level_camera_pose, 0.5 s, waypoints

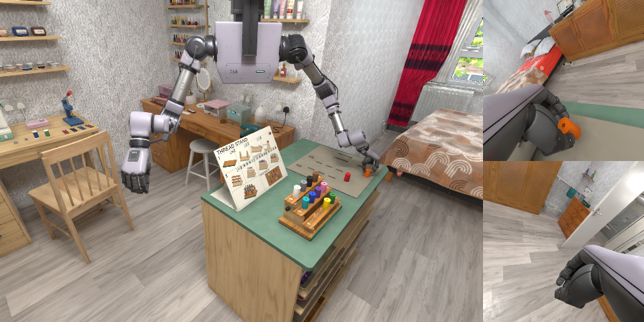R -319 502 687, 0 100 0, -1 0 -100, 3, tips 15 37 125, 21 56 125, 5 55 125, -12 57 122, -30 57 109. L 722 721 1183, 0 100 0, -100 0 -4, 25, tips 15 -27 124, 22 -66 126, 5 -66 125, -11 -40 66, -27 -37 59. Base. Camera 1510, 1 49 87, 100 -2 0
R420626422500600500499500400003t500500500i500500500m500500500r500500500l500500500 L680680546500600500400500496025t500500500i500500500m500500500r500500500l500500500 B500500500

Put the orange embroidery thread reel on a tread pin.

R420626422500600500499500400004t499501499m500501501 L681677546500600500400500496006t501488498i499508499m500505498r500500495l500500496
